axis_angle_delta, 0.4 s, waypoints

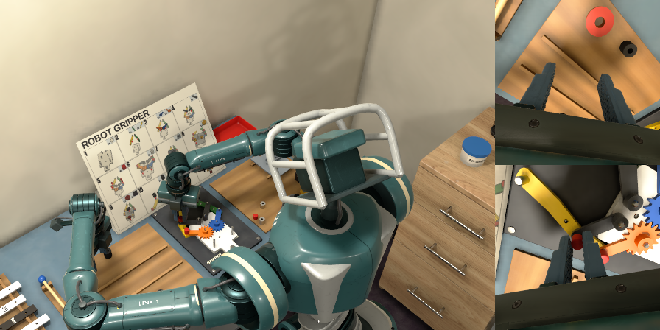R 495 58 48, 0 0 -100, -79 -62 0, 14. L 479 337 108, 0 0 -100, 51 -86 0, 52. Base. Camera -429 694 1386, 51 -49 -71, -67 -74 3

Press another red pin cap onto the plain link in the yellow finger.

right position: 0.0 0.0 -0.6; rotation: 0.52 -0.77 -0.37 0.1; gripper: 0.8
left position: 0.0 0.0 0.0
base: 0.0 0.0 0.0
